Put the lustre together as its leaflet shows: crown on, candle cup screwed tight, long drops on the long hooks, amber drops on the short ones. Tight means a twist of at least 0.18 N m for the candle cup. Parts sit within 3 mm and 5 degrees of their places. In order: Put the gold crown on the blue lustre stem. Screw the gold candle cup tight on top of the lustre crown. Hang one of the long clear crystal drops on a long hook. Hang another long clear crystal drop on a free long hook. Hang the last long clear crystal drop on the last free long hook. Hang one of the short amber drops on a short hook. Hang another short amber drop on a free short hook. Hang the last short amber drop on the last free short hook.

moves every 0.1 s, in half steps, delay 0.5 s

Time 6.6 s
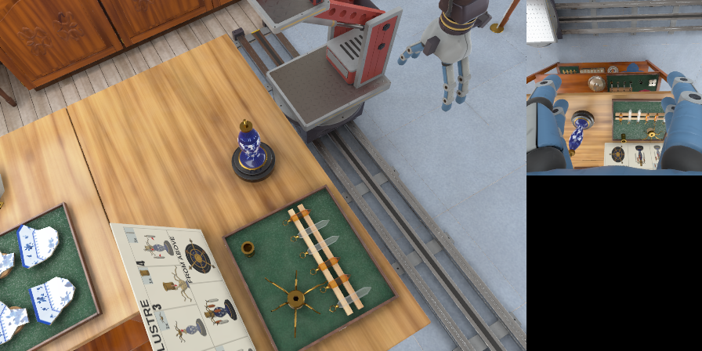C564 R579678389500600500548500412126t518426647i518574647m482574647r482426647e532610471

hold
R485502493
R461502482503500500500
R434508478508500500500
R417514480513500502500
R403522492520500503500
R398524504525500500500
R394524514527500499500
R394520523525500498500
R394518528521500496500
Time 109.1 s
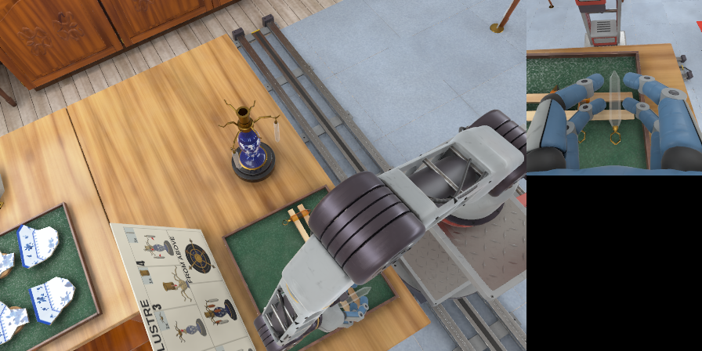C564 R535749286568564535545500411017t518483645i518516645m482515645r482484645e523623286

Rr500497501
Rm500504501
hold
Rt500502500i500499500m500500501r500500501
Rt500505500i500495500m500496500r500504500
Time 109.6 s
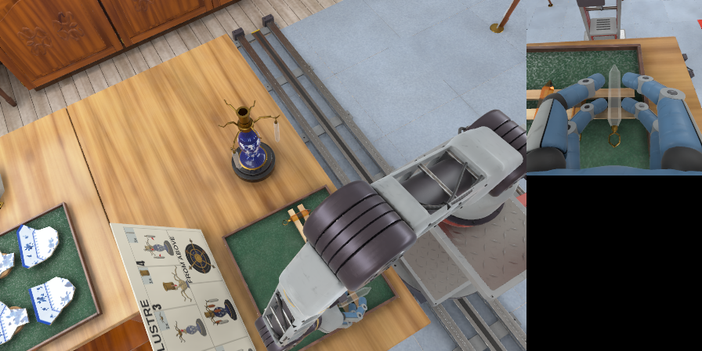C564 R535753286568564535545500411022t518481647i518519646m482518646r482482646e522625285

Rm500495500r500505500
Rt500505500i500495500m500494500r500506500
Rt500505500i500495500m500494500r500506500
Rt500505500i500495500m500498499r500501499
Rt500505500i500495500m500499499r500501499
Rt500505500i500495500
Rt500505500i500495500
Rt500501500i500499500m500498499r500502499
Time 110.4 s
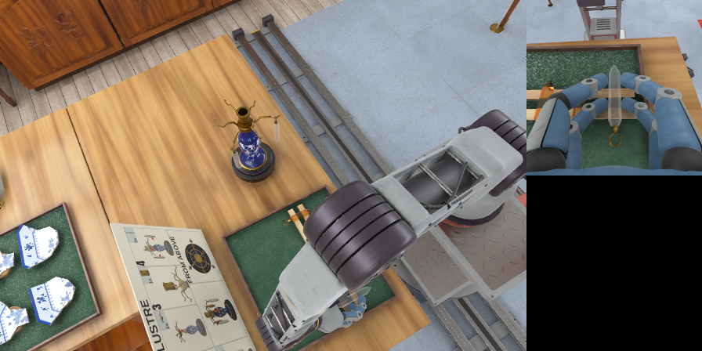C564 R535753286568564535545500411011t518487647i518514646m482516647r482484647e522625285

Rt500502498i500495497m500493497r500507497
Rt500502498
R497500500t500504499i500495498m500492498r500508498
R497488500t500504499
R499474499
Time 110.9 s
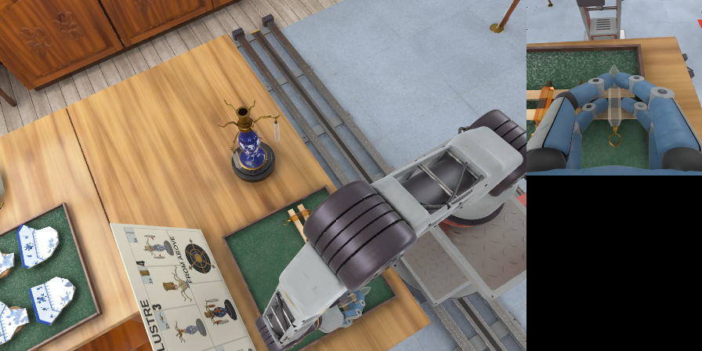C564 R535753286568564535545500411000t518494647i518508647m482516647r482484647e522625285

R500464500i500495498
R500464500
R500476500
hold
hold
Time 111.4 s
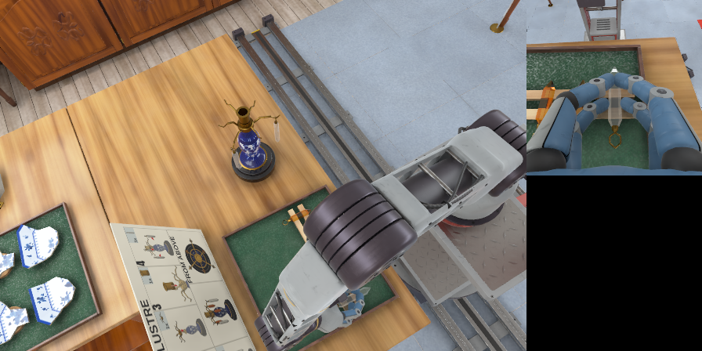C564 R535750286568564535545500411000t518494646i518507646m482515647r482485647e523623286

hold
hold
R483492514511518503500
R464482529524538505500
R444480546537556506500
R433484554547566508500
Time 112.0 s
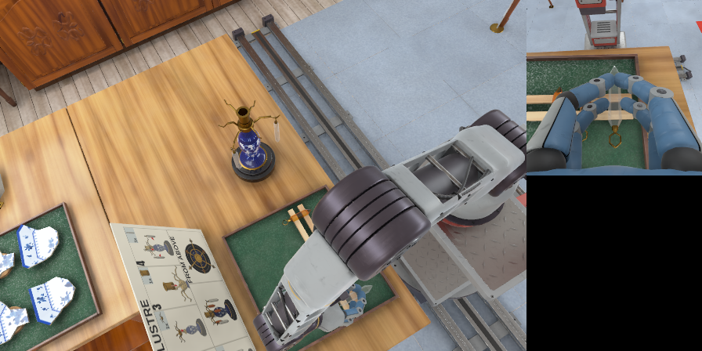C564 R535745286568565534545500411000t518494646i518507646m482515647r482485647e525619287

R421486563554572506500
R416484568557574504500
R411484572558572499500
R411482575557570498500
R410482574555566497500
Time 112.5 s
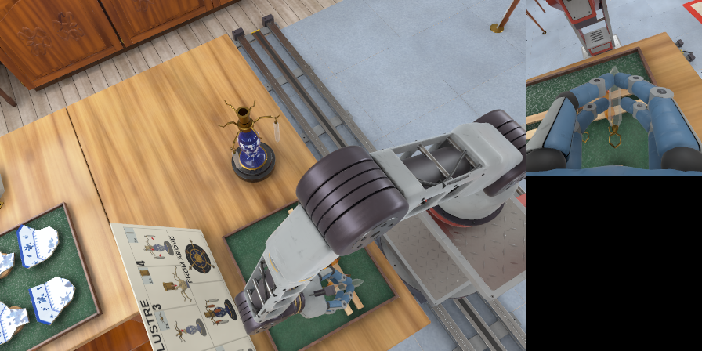C564 R525742294576561524511524404000t518494646i518507646m482515647r482486647e517620299

R413484574552562496500
R411488572551558495500
R411488572550556496500
R410488574548554498500
R411488575548554498500
